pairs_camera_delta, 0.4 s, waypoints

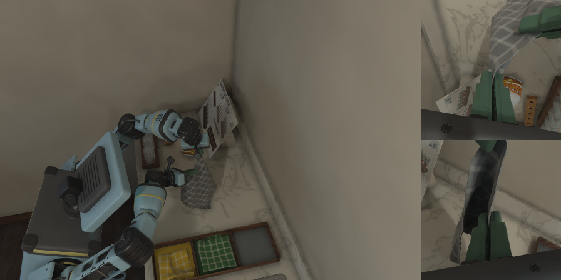R -68 138 1386, 78 -15 61, 63 15 -77, 3. L -41 52 1364, 20 45 87, -98 11 17, 2. Base. Camera 1396, 1 -70 -71

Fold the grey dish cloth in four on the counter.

R: position x=-1 y=+2 z=+2 rotation rx=-0.2 ry=-0.2 rz=+0.2 grip=+3 | L: position x=+0 y=-1 z=-1 rotation rx=-0.1 ry=+0.1 rz=-0.2 grip=-2 | base forward=+0 left=+0 turn_left=+0.0
